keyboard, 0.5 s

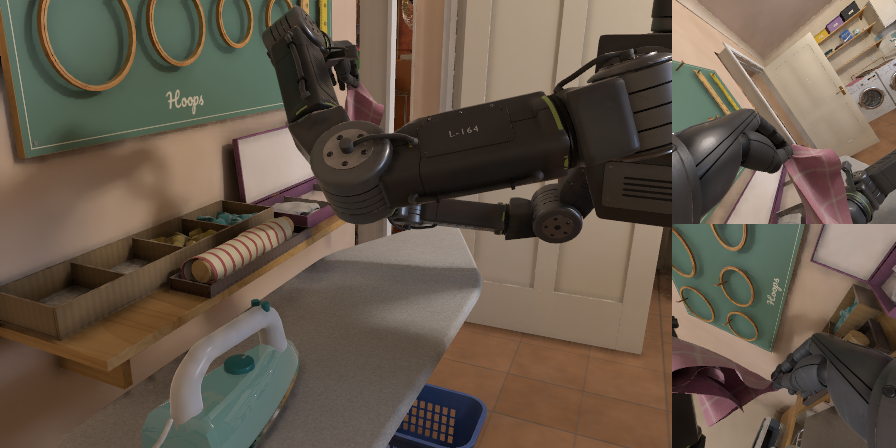R 9 260 1076, -32 -41 -85, -93 0 36, 0, tips 11 36 105, 19 40 105, 5 42 106, -11 39 103, -23 39 92. L 30 78 1056, 34 79 50, -24 59 -77, 0, tips 15 -43 100, 14 -51 106, 3 -43 103, -10 -41 102, -23 -43 92. Base. Camera 1366, 0 30 95, 100 0 0

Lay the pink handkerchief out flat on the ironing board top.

R> d18 r19 w31 i15 e3 l6 L> a4 f4 s6 k1 q5
